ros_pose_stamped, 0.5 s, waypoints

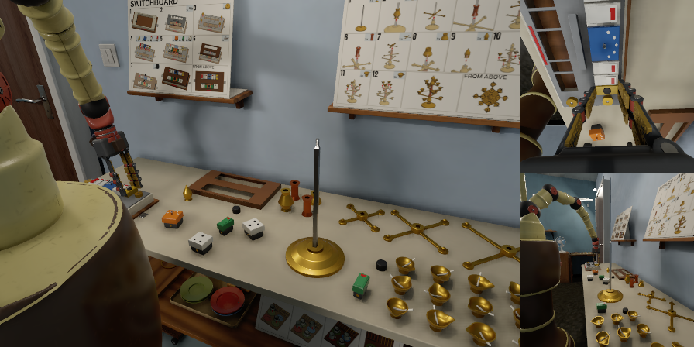R 583 253 68, -3 -21 -98, 98 -18 1, 44. Base. Camera -246 -476 593, 85 28 -45, 28 -96 -5
pose: {position: {x: 0.5831, y: 0.2531, z: 0.0678}, orientation: {x: 0.764, y: 0.636, z: -0.081, w: 0.071}}
gripper: {position: 0.0440}
base: {forward: 0.0000, left: 0.0000, turn_left: 0.000}

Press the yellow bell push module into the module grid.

pose: {position: {x: 0.5822, y: 0.2541, z: 0.0646}, orientation: {x: 0.764, y: 0.637, z: -0.081, w: 0.067}}
gripper: {position: 0.0590}
